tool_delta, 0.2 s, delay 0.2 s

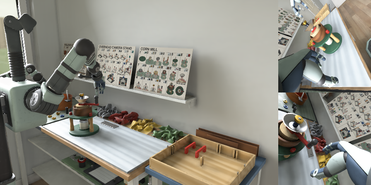R -247 363 1393, 0 100 -1, 18 1 98, 62, tips 13 2 105, 20 76 106, 6 77 105, -8 34 55. L -618 474 1586, 0 100 0, -97 -1 23, 40, tips 13 -3 104, 13 -75 106, 5 -36 62, -8 -34 55. Base. Camera 657, 0 25 97, 100 1 0

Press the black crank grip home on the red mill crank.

R539557502499500502492t500503500i500497500m500495500r500500500 L500500500500500500499t500499500i500501500m500500499r500500500 B500500500
